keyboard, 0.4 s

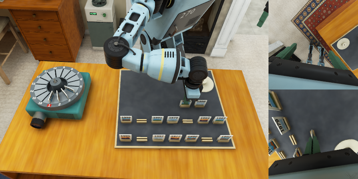R 235 759 515, 0 100 0, 0 0 100, 2. L 605 534 801, 0 100 0, -83 0 -56, 110. Base. Camera 818, 0 80 60, 100 0 0

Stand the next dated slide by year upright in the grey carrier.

R> d1 r31 w2 x2
